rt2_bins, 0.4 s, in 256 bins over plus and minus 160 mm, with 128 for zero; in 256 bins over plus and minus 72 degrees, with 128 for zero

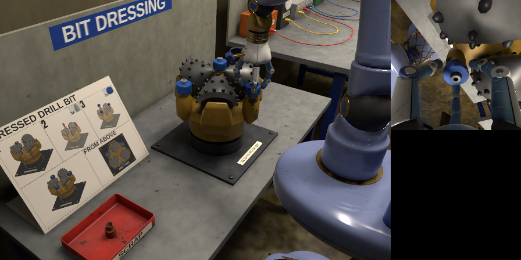R 383 -137 263, 0 -1 -100, 42 -91 1, 59, tips 0 -38 147, 33 19 147, -33 19 147. Base. Camera 65 785 758, 41 -72 -56, -87 -49 0

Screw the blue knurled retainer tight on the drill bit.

0 128 128 128 128 128 208 148 128 128 128 128 128 128 128 128 128 128 128 128
